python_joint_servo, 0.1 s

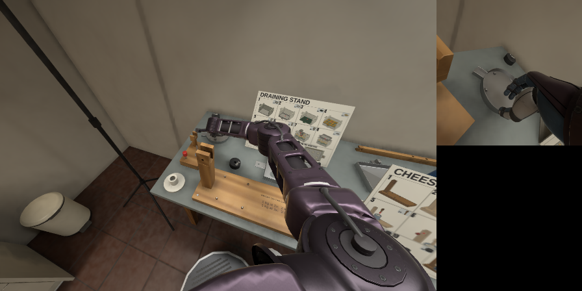R joints 70 32 -93 59 -142 57 -98, 658 -256 57, 6 -4 -100, 84 -54 7, 24, tips 13 21 104, 20 57 105, 5 58 105, -8 33 56, -18 32 50. Torso joints 755. Base. Head -24 48. Camera 124 -34 624, 61 -27 -74, -41 -91 0
arm.servo_j([1.228, 0.556, -1.619, 1.032, -2.472, 0.993, -1.708])
arm.gripper.move(0.024)
arm.move_thumb(0.013, 0.021, 0.104)
arm.move_index(0.020, 0.057, 0.105)
arm.move_middle(0.005, 0.058, 0.105)
arm.move_ring(-0.008, 0.033, 0.056)
arm.move_little(-0.018, 0.032, 0.050)
torso.move(0.755)
base.move(0.000, 0.000, 0.000)
head.move(-0.417, 0.836)

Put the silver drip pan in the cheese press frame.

arm.servo_j([1.223, 0.549, -1.619, 1.019, -2.473, 0.985, -1.708])
arm.move_index(0.020, 0.058, 0.105)
arm.move_ring(-0.009, 0.034, 0.056)
arm.move_little(-0.017, 0.032, 0.050)
